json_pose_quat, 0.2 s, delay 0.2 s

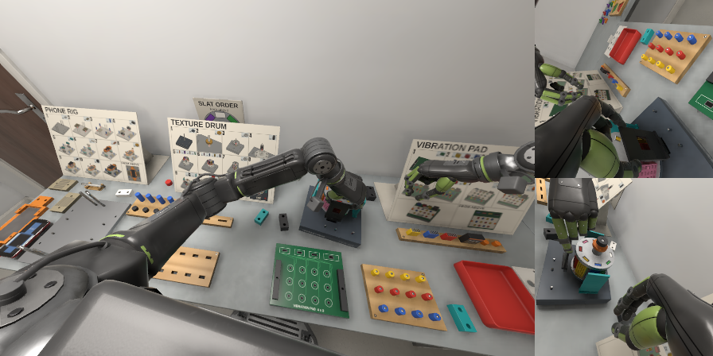R 502 -321 194, -7 6 -100, 61 80 0, 9, tips 16 35 125, 23 59 126, 6 58 125, -10 40 66, -21 39 60. L 442 -125 156, 27 -2 -96, 9 100 1, 32, tips 15 -14 124, 15 -78 125, 6 -45 63, -10 -43 56, -22 -42 51. Base. Camera 100 16 611, 64 17 -75, 25 -97 0
{"right": {"position": [0.502, -0.321, 0.194], "rotation": [0.042, -0.319, -0.947, -0.016], "gripper": 0.009, "thumb": [0.016, 0.035, 0.125], "index": [0.023, 0.059, 0.126], "middle": [0.006, 0.058, 0.125], "ring": [-0.010, 0.040, 0.066], "little": [-0.021, 0.039, 0.060]}, "left": {"position": [0.442, -0.125, 0.156], "rotation": [0.137, 0.044, 0.990, -0.002], "gripper": 0.032, "thumb": [0.015, -0.014, 0.124], "index": [0.015, -0.078, 0.125], "middle": [0.006, -0.045, 0.063], "ring": [-0.010, -0.043, 0.056], "little": [-0.022, -0.042, 0.051]}, "base": [0.000, 0.000, 0.000]}

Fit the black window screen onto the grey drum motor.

{"right": {"position": [0.501, -0.321, 0.194], "thumb": [0.015, 0.035, 0.125], "index": [0.023, 0.058, 0.126]}, "left": {"position": [0.442, -0.126, 0.155], "rotation": [0.138, 0.044, 0.989, -0.003], "gripper": 0.017, "thumb": [0.016, -0.030, 0.122], "index": [0.016, -0.062, 0.122], "little": [-0.021, -0.042, 0.051]}}
